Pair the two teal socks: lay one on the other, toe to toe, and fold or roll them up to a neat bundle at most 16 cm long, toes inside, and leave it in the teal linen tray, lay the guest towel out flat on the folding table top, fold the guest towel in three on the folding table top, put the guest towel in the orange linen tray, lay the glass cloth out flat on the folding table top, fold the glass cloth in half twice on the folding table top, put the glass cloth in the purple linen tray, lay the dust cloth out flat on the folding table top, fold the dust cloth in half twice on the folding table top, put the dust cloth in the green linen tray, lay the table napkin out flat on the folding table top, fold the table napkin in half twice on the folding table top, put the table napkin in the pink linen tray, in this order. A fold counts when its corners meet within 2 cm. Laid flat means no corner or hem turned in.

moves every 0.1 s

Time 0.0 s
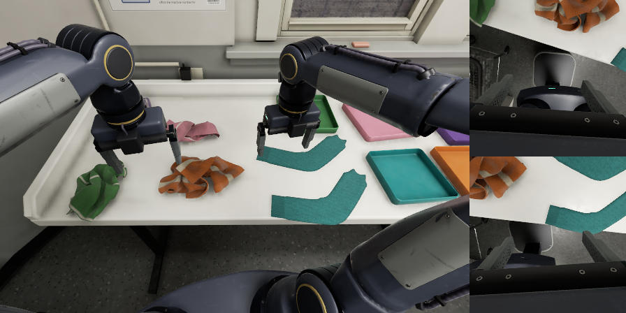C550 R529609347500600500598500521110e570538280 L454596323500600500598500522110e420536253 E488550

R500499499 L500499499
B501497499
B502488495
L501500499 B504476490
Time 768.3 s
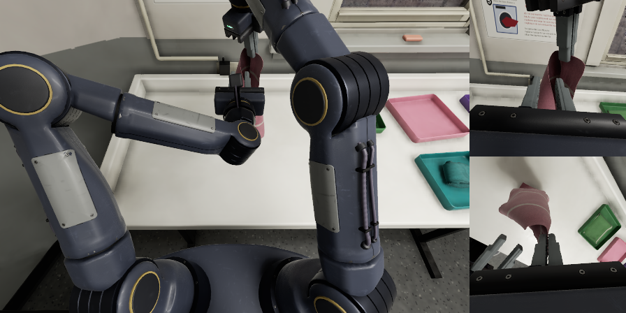C556 R510585388517597519564474572002e532551308 L502592376502506600600500498024e431554311 E500556

hold
hold
hold
L501500502
L501499505500500500503
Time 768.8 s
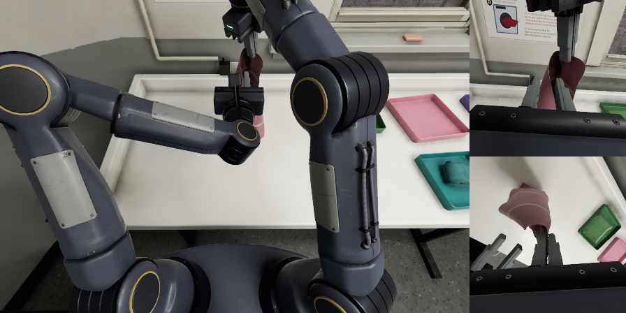C556 R510585388517597519564474572002e532551308 L502592376502506600600500498024e431554311 E500556

L501499509
L501499512500499500500e500506507
L501500513e501507509
L502500513500499500494e502507508
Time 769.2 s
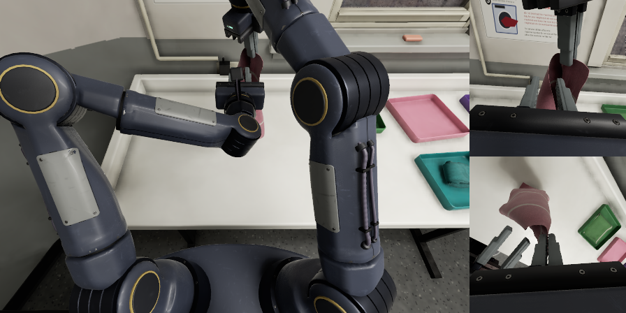C556 R510586388517597519564474572002e532551308 L502592381501507600600500499027e431556313 E500556

L501500513500499500500
L501500512500499500500
L501500510500499500500
L501500507
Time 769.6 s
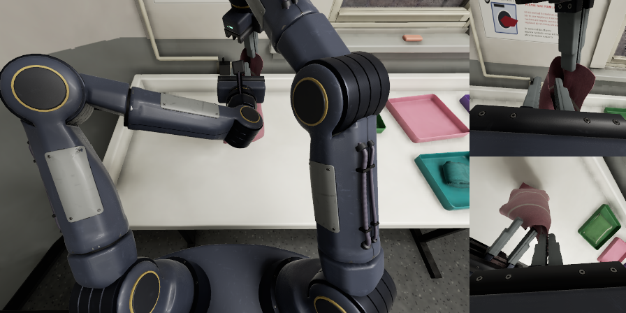C556 R510585388517597519564474572002e532551308 L502593387500507600600500500021e432557315 E500556

hold
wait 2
L500499499500500500491
hold
hold
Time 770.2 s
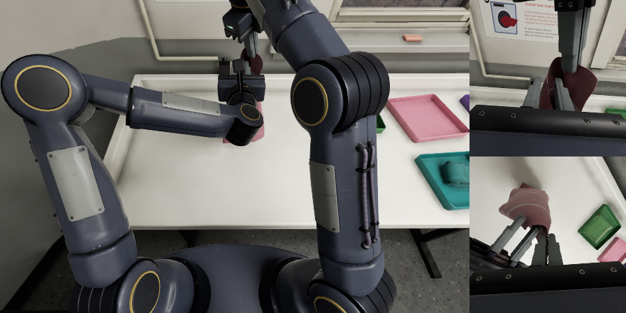C556 R510585388517597519564474572002e532551308 L502593388499507600600500501021e433558316 E500556

hold
hold
hold
L501499498500500500496
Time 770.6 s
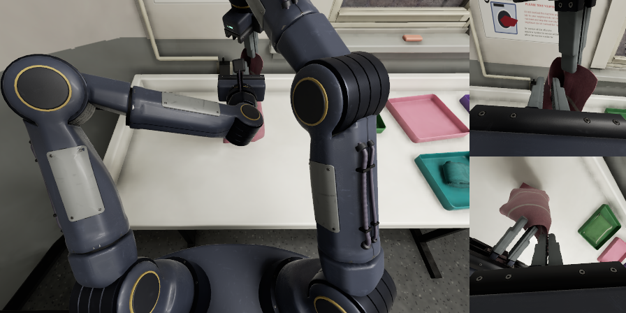C556 R510585388517597519564474572002e532551308 L502593388499507600600500501012e433558316 E500556

hold
L500499499
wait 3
L501501498
L501503498
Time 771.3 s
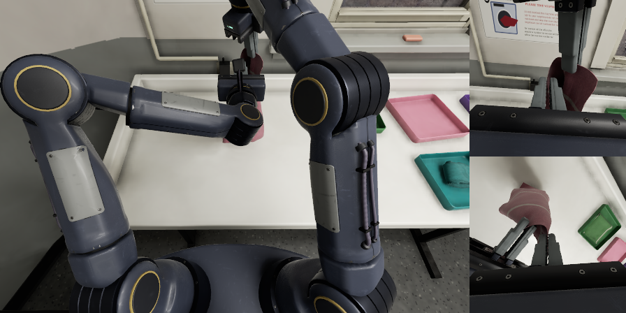C556 R510585388517597519564474572002e532551308 L502593388499507600600500501005e433558316 E500556

L501507497
L500511496
L500515495
L500518494
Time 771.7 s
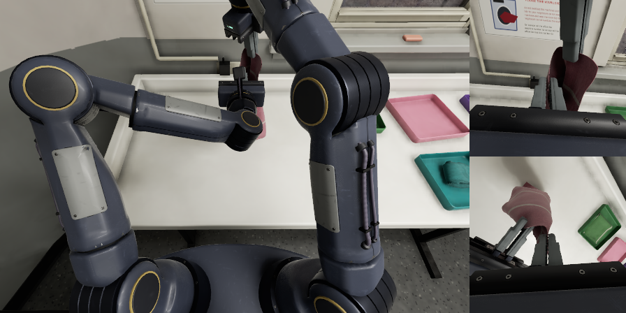C556 R510585388517597519564474572002e532551308 L502597387499507600600500501005e434559317 E500556

L500520494
L500521494e504512511
L501518495e503512510
L500514496
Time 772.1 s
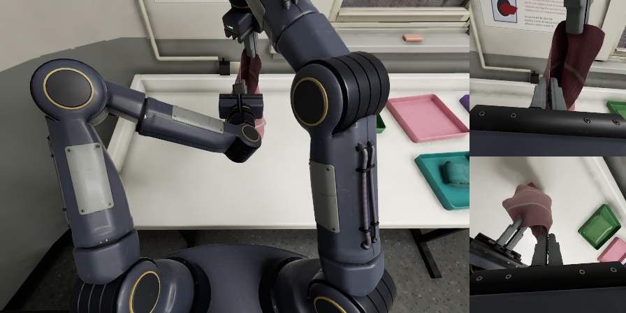C556 R510585388517597519564474572002e532551308 L503606385500507600600500500005e435563321 E500556

L500507497
L500503497
hold
hold
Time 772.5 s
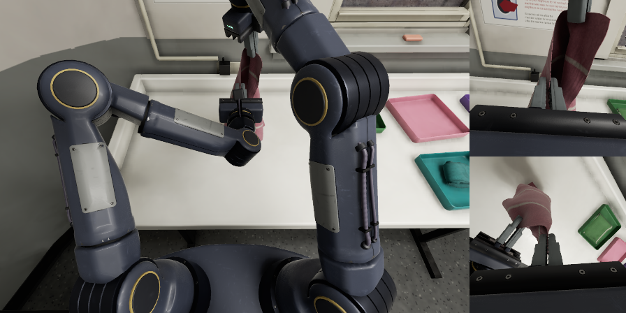C556 R510585388517597519564474572002e532551308 L502608384499507600600500501005e436564322 E500556

hold
hold
hold
hold
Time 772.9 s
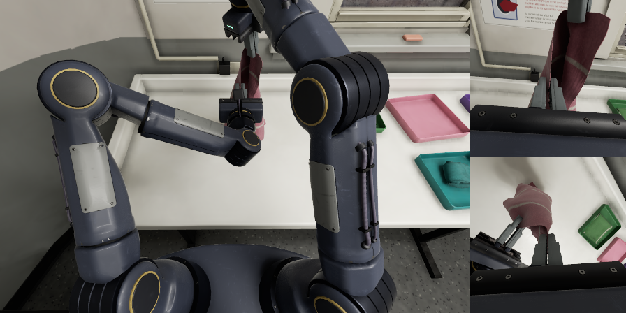C556 R510585388517597519564474572002e532551308 L502608384499507600600500501005e436564322 E500556

hold
hold
hold
hold
hold
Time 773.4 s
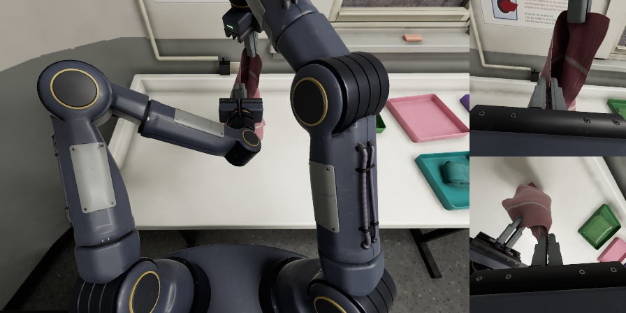C556 R510585388517597519564474572002e532551308 L502608384499507600600500501005e436564322 E500556

hold
hold
hold
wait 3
L501504498
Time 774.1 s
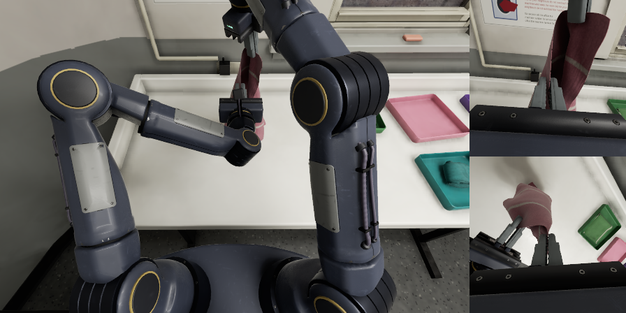C556 R510585388517597519564474572002e532551308 L502608384499507600600500501005e436564322 E500556

L501509497
L501515496499500500500
L500519495
L500521494
